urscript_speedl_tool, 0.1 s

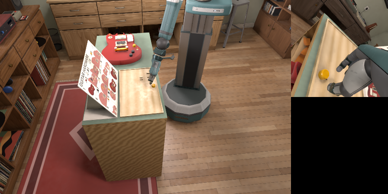R 24 815 933, -20 98 7, -34 0 -94, 20, tips 15 22 125, 15 71 126, 6 44 74. Base. Camera 1728, -2 72 69, 100 2 0

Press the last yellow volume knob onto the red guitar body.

speedl(in_tool([0.035, 0.012, 0.015, 0.03, 0.28, 0.35]), a=5)
rq_move(204)
set_thumb([0.000, 0.000, 0.000])
set_index([0.000, 0.000, 0.000])
set_middle([0.000, 0.000, 0.000])
set_base([0.000, 0.000, 0.00])
